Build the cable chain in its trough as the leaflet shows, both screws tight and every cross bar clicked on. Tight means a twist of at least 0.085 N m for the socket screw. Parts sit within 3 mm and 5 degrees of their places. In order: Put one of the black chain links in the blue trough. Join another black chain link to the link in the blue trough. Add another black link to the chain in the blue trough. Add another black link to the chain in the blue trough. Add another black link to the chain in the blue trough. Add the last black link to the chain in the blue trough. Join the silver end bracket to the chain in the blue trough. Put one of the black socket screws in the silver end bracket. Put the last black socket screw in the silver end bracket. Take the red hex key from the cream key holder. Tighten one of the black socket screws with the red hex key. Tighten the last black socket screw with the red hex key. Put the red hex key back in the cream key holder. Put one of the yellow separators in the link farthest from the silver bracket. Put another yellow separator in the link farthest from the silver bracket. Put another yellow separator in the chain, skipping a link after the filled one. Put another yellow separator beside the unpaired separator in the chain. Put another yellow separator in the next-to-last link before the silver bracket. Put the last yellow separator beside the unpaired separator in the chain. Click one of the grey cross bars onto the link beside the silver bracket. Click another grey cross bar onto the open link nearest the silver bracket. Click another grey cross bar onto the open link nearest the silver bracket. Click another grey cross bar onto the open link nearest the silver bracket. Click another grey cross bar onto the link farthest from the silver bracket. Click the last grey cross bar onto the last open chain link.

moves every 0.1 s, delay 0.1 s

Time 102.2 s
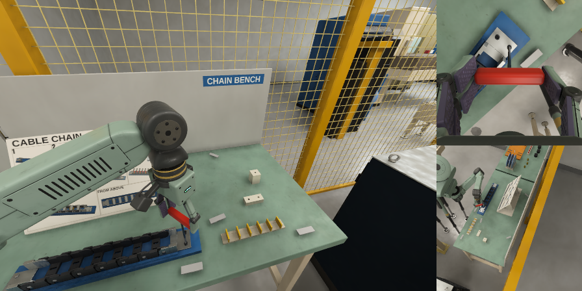C531 R476590310500600500585500447079e409556255 E480531

R501500499500460500500
R501500500500450500500e512467475
R501500500500445500500e510476483
R501499500501444500500e503493495
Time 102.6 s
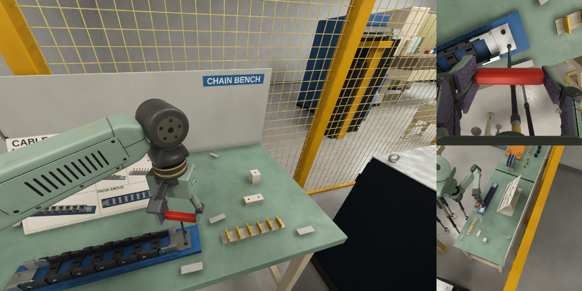C531 R477589309500600499600500497079e413546248 E480531

R501500500501446500500e498504502
R500500501500445500500e498504503
R501500501500444500500e500500501
R501500501500445500500e501498501
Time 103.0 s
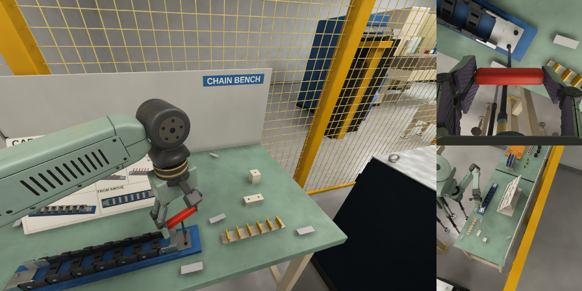C531 R477589309500600500569500573079e413545248 E480531

R500500501500445500500e499502502
R500500501500444500500e500499500
R500500501500445500500e501498499
R500499500500446500500e499501501
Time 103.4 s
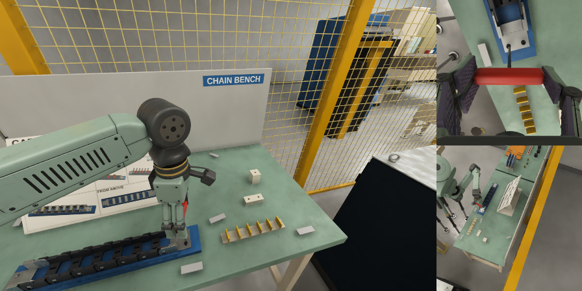C531 R477589310500600500492500600079e414544248 E480531

R500500501500445500500e500499500
R499500501500445500500e500499500
R499500500500444500500e499502501
R499500500500444500500e499503502
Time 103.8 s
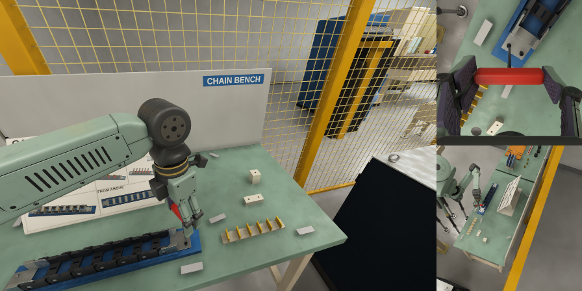C531 R477589310500600500415500553079e413545248 E480531

R499500501500445500500e500500500
R499500501500445500500e500501500
R499500500500445501500e499503502
R499500499500444501500e500499499
